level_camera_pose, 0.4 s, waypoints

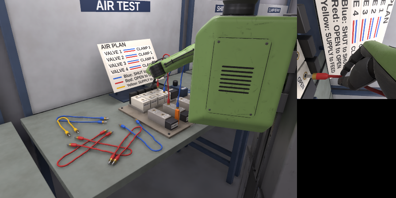R 57 348 1165, 48 52 70, -71 -23 66, 0, tips 20 38 125, 21 56 126, 6 33 90, -10 39 106. Base. Camera 1361, 0 39 92, 100 0 0
R514587541548552570429477566000t500500500i500500500m500500500r500500500 B500500500

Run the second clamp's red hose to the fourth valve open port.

R514587541548552571428477566000t500503500i500498499m500501501r501498498
